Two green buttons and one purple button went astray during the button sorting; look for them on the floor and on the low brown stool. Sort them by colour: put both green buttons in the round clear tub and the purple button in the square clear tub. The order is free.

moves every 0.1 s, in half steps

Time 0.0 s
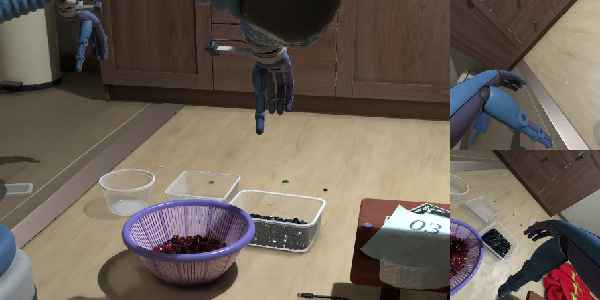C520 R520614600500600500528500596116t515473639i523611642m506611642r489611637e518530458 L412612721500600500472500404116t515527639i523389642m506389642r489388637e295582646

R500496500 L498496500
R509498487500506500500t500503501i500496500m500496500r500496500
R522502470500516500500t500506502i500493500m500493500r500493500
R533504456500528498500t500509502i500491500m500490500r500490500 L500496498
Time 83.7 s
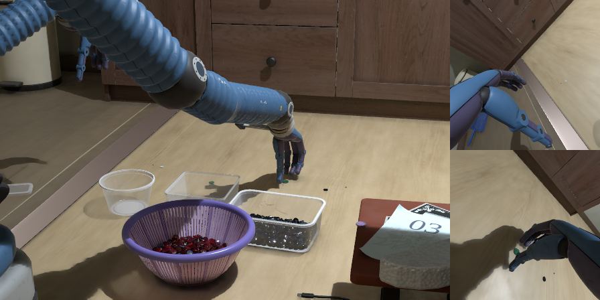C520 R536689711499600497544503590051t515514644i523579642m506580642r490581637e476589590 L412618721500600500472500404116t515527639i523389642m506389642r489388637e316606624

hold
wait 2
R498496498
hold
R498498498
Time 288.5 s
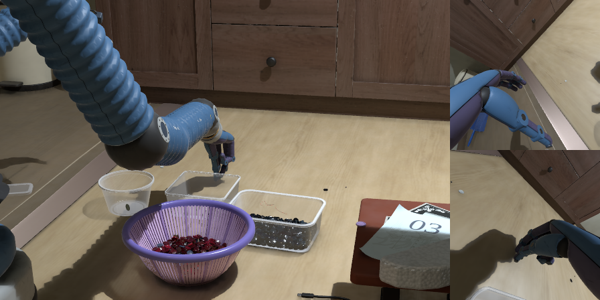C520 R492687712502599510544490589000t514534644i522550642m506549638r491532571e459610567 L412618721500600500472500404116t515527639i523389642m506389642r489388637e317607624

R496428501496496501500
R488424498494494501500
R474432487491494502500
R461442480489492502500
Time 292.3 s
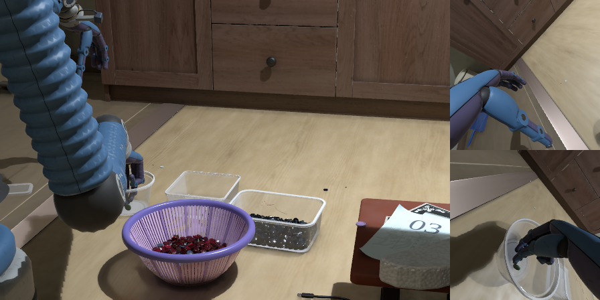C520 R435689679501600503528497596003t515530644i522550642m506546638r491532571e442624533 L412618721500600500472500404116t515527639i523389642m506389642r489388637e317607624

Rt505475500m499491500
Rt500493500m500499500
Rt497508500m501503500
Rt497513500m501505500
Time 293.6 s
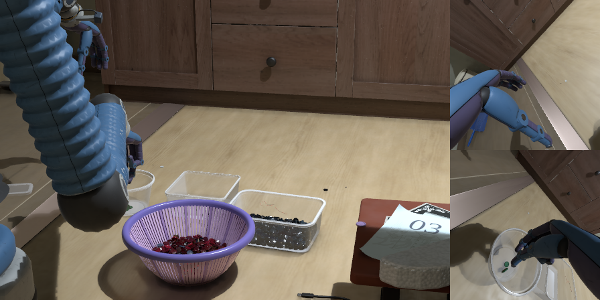C520 R435674679501600503528497596009t515523645i522550642m506544638r491532571e444623532 L412618721500600500472500404116t515527639i523389642m506389642r489388637e317607624

R513390488498498500500e534490503
R525396474494494499500
R541404459490488498500
R554424445486484497500
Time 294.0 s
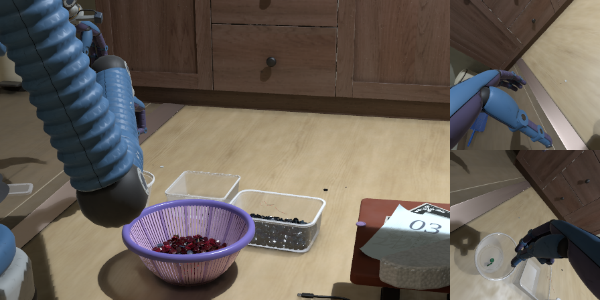C520 R439655675501600501525499597009t515523645i522550642m506544638r491532571e454620531 L412618721500600500472500404116t515527639i523389642m506389642r489388637e317607624

R564442435484484497500
R571460429484482497500 L500496500
R576472425482480496500
R580476426481480494500
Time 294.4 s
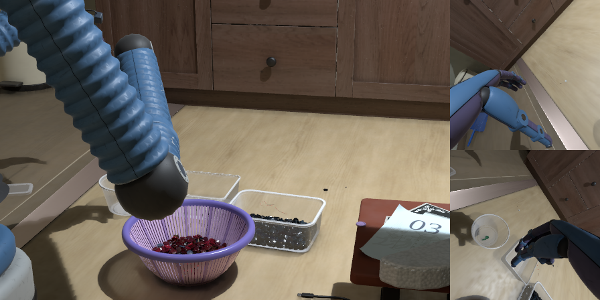C520 R453644660505600491513508599009t515523645i522550642m506544638r491532571e471613522 L412618721500600500472500404116t515527639i523389642m506389642r489388637e317607624

R578476426481478494500
R578476426480476496500
R578476426478476496500
R578478426478476496500
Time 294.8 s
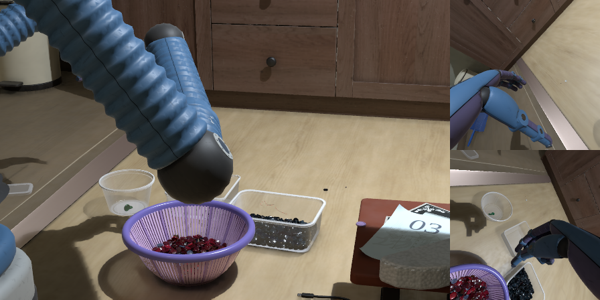C520 R472639642512597478495523597009t515523645i522550642m506544638r491532571e489602513 L412618721500600500472500404116t515527639i523389642m506389642r489388637e317607624

R578482426478476496500 L498496500
R578482424478476496500
R578478424478476496500
R576478425479474494500
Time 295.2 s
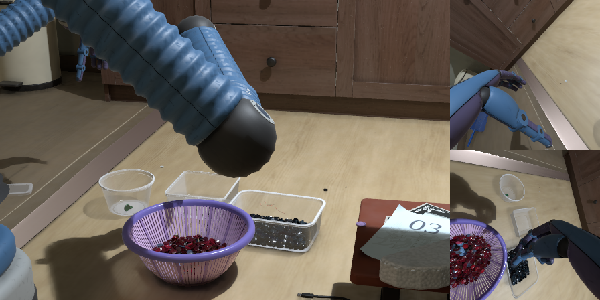C520 R489635625520592466479538590009t515523645i522550642m506544638r491532571e504587503 L412618721500600500472500404116t515527639i523389642m506389642r489388637e317607624

R576476427479474494500
R576478423478476496500
R576478423478478496500
R576478423479478494500
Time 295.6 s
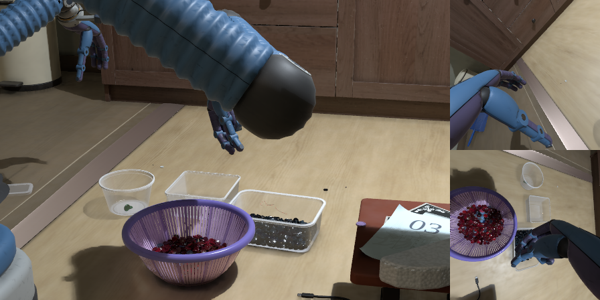C520 R505631609531585458465551578009t515523645i522550642m506544638r491532571e517569494 L412618721500600500472500404116t515527639i523389642m506389642r489388637e317607624

R575478423481478494500
R575482423482478496500e534418462
R575486421482480496500e529418465
R575492421483482495500e525420466
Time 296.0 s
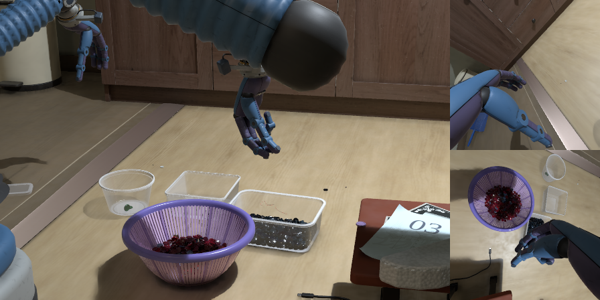C520 R520628595540579454456561566009t515523645i522550642m506544638r491532571e525549485 L412618721500600500472500404116t515527639i523389642m506389642r489388637e317607624

R575498421485482495500
R573508419486484497500
R571516418488488498500
R569526420491492496500e493476462
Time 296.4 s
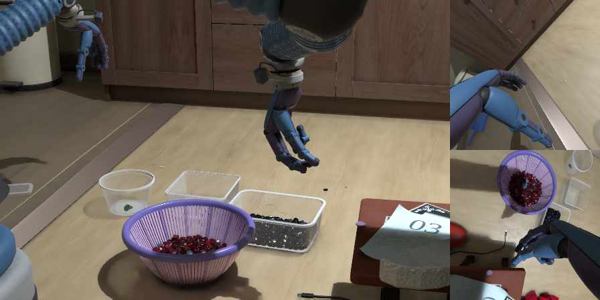C520 R538630575548572451450569552009t515523645i522550642m506544638r491532571e528532477 L412618721500600500472500404116t515527639i523389642m506389642r489388637e317607624

R566532423495494497500e482502458
R561534431
R553530441
R538526453
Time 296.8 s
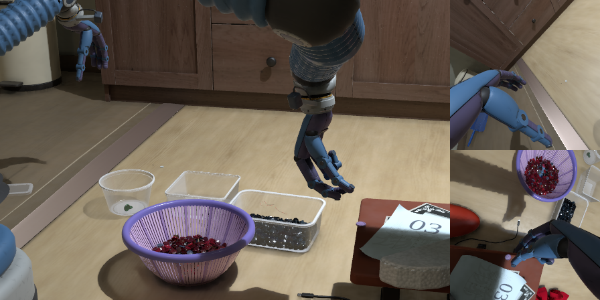C520 R550636562550571450449570549009t515523645i522550642m506544638r491532571e524533467 L412618721500600500472500404116t515527639i523389642m506389642r489388637e317607624

R527520469
R514508482
hold
hold
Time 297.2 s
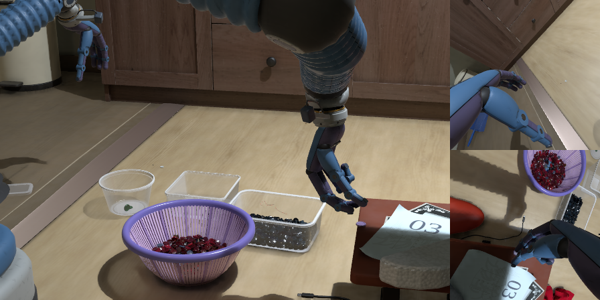C520 R555641556550571450449571549009t515523645i522550642m506544638r491532571e522534465 L412618721500600500472500404116t515527639i523389642m506389642r489388637e317607624

hold
R500496500
Rt500508499i500508499m500513504
Rt502521499i499508500m500510501
Ri499508499m500511502
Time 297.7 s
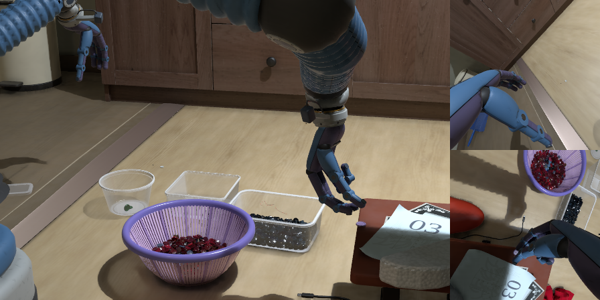C520 R555641556551571450450571549008t515532644i522556642m506553640r491532571e522534465 L412618721500600500472500404116t515527639i523389642m506389642r489388637e317607624

Rt501512499i500510500m500512502
Ri501510500m500513502
Ri501510501m500512501
Rm500513501
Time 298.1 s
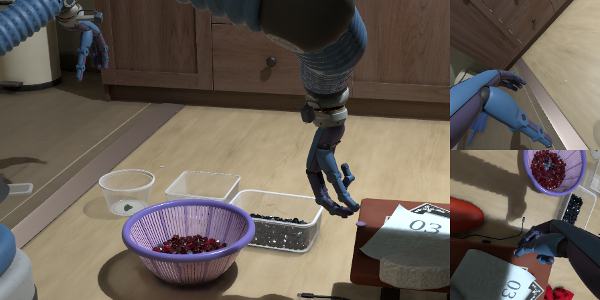C520 R555641556551571450449571549008t516544643i522567642m506567642r491532571e522534465 L412618721500600500472500404116t515527639i523389642m506389642r489388637e317607624

Rm500513501
Rm500513500
Rm500513499
Rm500511499
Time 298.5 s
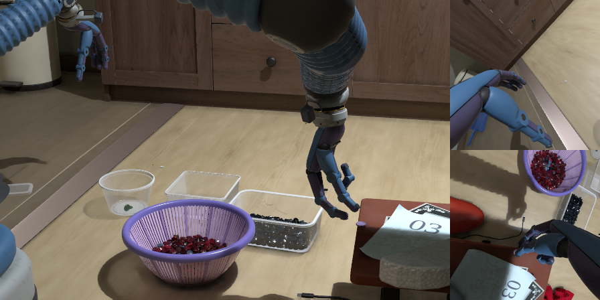C520 R555641556551571450449571549019t516544643i523571642m506586642r491532571e522534465 L412618721500600500472500404116t515527639i523389642m506389642r489388637e317607624

hold
hold
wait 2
R498496498
hold
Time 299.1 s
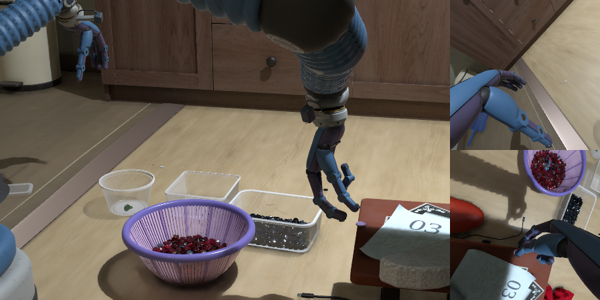C520 R555641556551571450449571549022t516544643i523571642m506592642r491532571e522534465 L412618721500600500472500404116t515527639i523389642m506389642r489388637e317607624

hold
hold
Rt499492501
hold
Rt499494500
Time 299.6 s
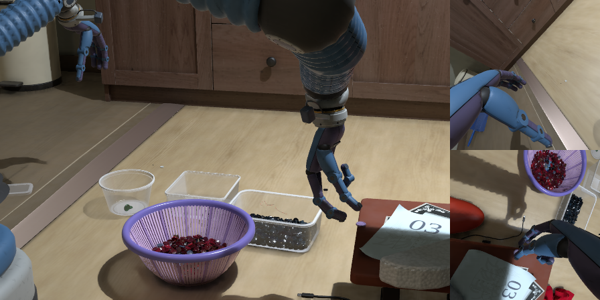C520 R555641556551571450449571549028t515538644i523571642m506592642r491532571e522534465 L412618721500600500472500404116t515527639i523389642m506389642r489388637e317607624

hold
hold
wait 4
R500506502495498495500
R502514502490498490500
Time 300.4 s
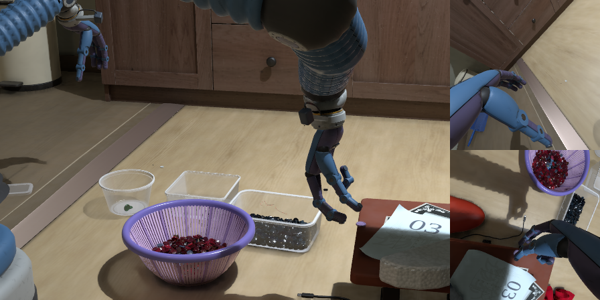C520 R555642557553568449451573547030t515536644i523571642m506592642r491532571e523534466 L412618721500600500472500404116t515527639i523389642m506389642r489388637e317607624

R505518503488498487500
R507520504488498487500
R508518502488498487500
R508514502490498488500
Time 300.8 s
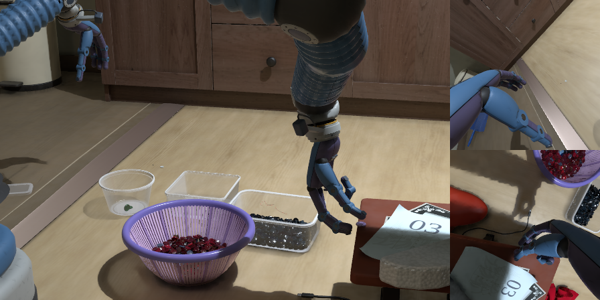C520 R558646557559558444457582539030t515536644i523571642m506592642r491532571e527534475 L412618721500600500472500404116t515527639i523389642m506389642r489388637e317607624

R506506499493498493500e501518516
R502500500
R500496500
hold
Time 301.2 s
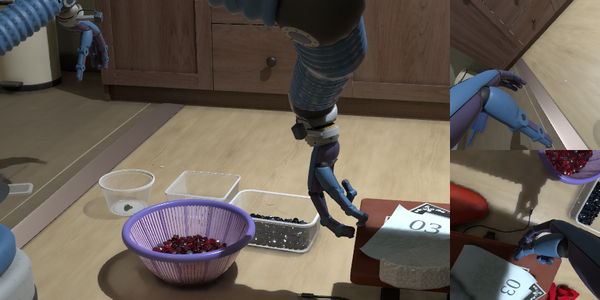C520 R558647557561555443459583537030t515536644i523571642m506592642r491532571e528535477 L412618721500600500472500404116t515527639i523389642m506389642r489388637e317607624

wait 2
R498496498
R498498498
R500500498
R500500500
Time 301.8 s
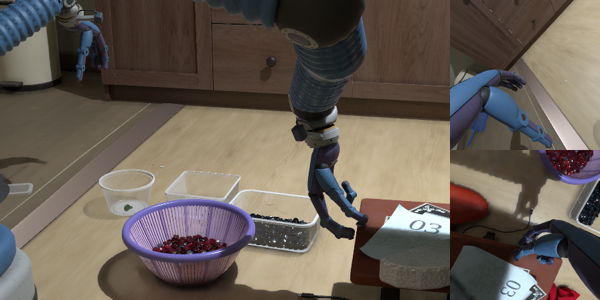C520 R558648557561556443459583537031t515536644i523571642m506592642r491532571e527535477 L412618721500600500472500404116t515527639i523389642m506389642r489388637e317607624

R498498500
Rt500501500
R496496499t501502500
R494496499t501503500
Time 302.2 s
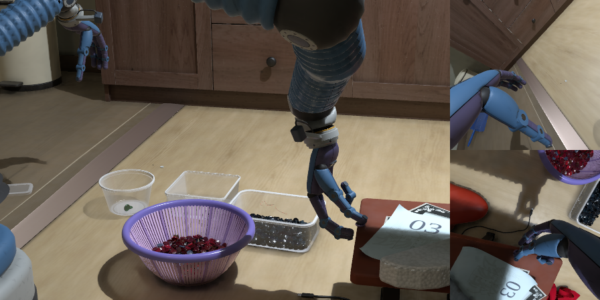C520 R558648557561556443459583537031t515536644i523571642m506592642r491532571e527536477 L412618721500600500472500404116t515527639i523389642m506389642r489388637e317607624

R494496499t501505500
R496496499t501506500
R496496499t501507500
R496496499t501509499
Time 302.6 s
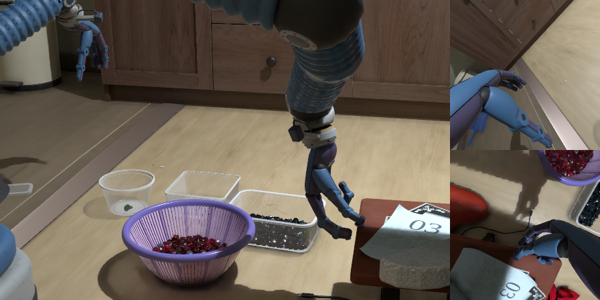C520 R557648557561556443459583537030t515537644i523571642m506592642r491532571e527536477 L412618721500600500472500404116t515527639i523389642m506389642r489388637e317607624

Rt501511499
Rt502513498
Rt502514498
Rt502514498
Rt502514498
hold
R498498500t501513498
Rt501512499
Rt501511499
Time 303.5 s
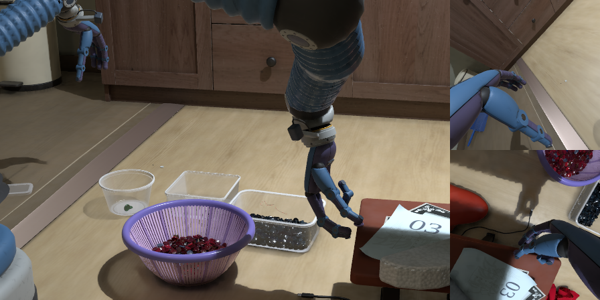C520 R557648557561555443459583537026t516540644i523571642m506592642r491532571e527536477 L412618721500600500472500404116t515527639i523389642m506389642r489388637e317607624

Rt501510499
Rt501509499
hold
Rt501508499
Ri500492500
Rt501509498i501490500
Ri501490500
Ri500493499
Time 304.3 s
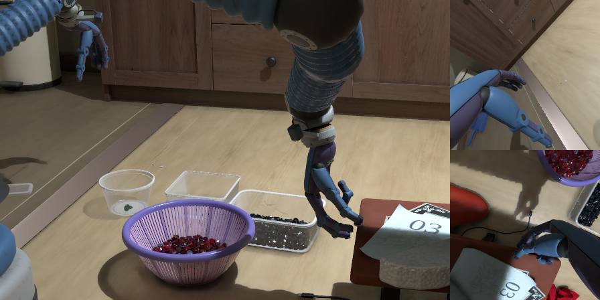C520 R557648557561555443459583537023t516540643i523562643m506592642r491532571e527536477 L412618721500600500472500404116t515527639i523389642m506389642r489388637e317607624

Rt501508499
Rt500506500
Rt500504500i500499500
Rt500503501
Rt500502500
Rt500503500
Rt501505499
Rt501507499
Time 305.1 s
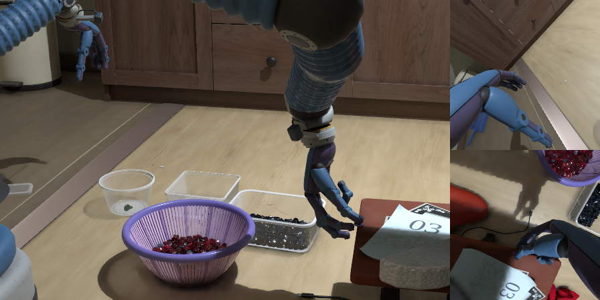C520 R557648557561556443459583537022t515538644i523557642m506592642r491532571e527536477 L412618721500600500472500404116t515527639i523389642m506389642r489388637e317607624

Rt501508499
Rt502509499i500506500
Rt502509499
Rt502510499
Rt501509499
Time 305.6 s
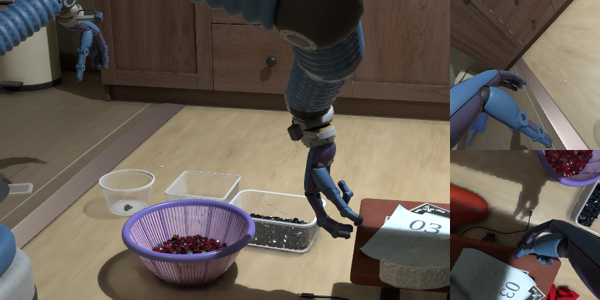C520 R557648557561555443459583537023t516540644i523563642m506592642r491532571e527536477 L412618721500600500472500404116t515527639i523389642m506389642r489388637e317607624

hold
Rt500509499
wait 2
Rt500508499
hold
Rt501508499
Rt501507499
hold
Rt502507500
R500496498
R500494498t502506500
R501494496
R501492496t501506499
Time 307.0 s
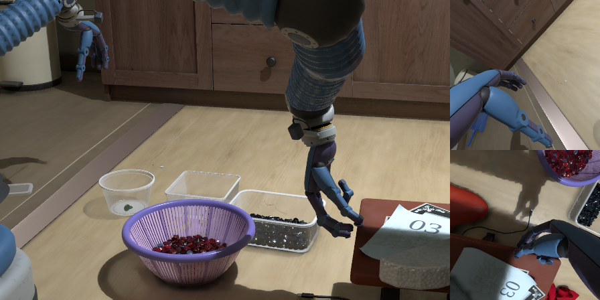C520 R557647557561556443459583537022t517541644i523563642m506592642r491532571e527535477 L412618721500600500472500404116t515527639i523389642m506389642r489388637e317607624

R503492496t500507498
Rt499506498
R505496497t498503499
Rt498499500
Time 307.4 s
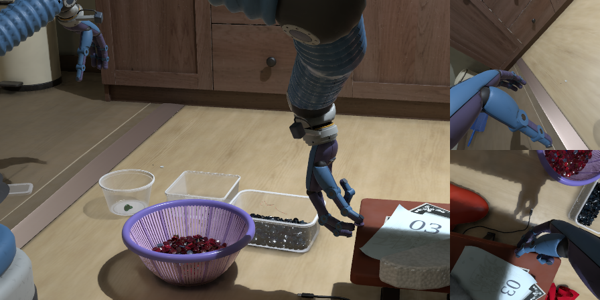C520 R557647557561556443459583537018t516544643i523563642m506592642r491532571e528534477 L412618721500600500472500404116t515527639i523389642m506389642r489388637e317607624

R502500498t499495501
Rt500491502
R500500498t501489502
hold
